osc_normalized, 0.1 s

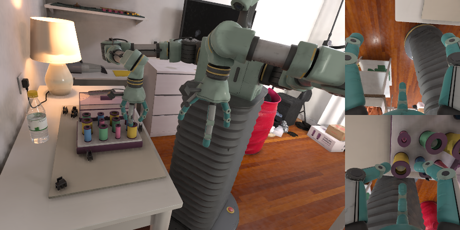R 390 -239 131, 0 0 -100, -84 -55 0, 49, tips 0 -33 146, 29 16 146, -28 16 147. L 443 93 268, 0 0 -100, 0 -100 0, 142, tips 0 82 147, 71 -41 147, -71 -41 147. Base. Camera 950 280 553, -77 -46 -45, -56 81 14

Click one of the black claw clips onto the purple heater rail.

[-0.040, -0.114, 0.053, 0.000, -0.001, 0.043, 0.28, 0.000, 0.000, 0.000, 0.000, 0.000, 0.000, 0.000, 0.000, 0.000, 0.000, 0.002, 0.000, 0.000, 0.000, 0.000, -1.00, 0.000, 0.000, 0.000, 0.000, 0.000, 0.000, 0.000, 0.000, 0.000, 0.000, 0.000, 0.000]
